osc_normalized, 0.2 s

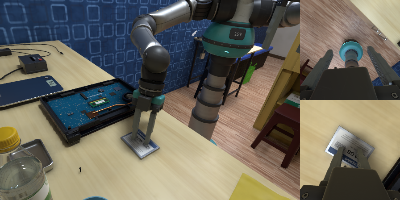R 518 -360 21, 24 -8 -97, -34 -94 0, 30. L 434 -22 303, 0 0 -100, 0 -100 0, 80. Camera 923 -352 398, -85 1 -52, -5 99 10

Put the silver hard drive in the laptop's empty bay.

[-0.048, 0.017, 0.019, 0.000, 0.000, 0.000, 0.25, 0.000, 0.000, 0.000, 0.000, 0.000, 0.000, -1.00]
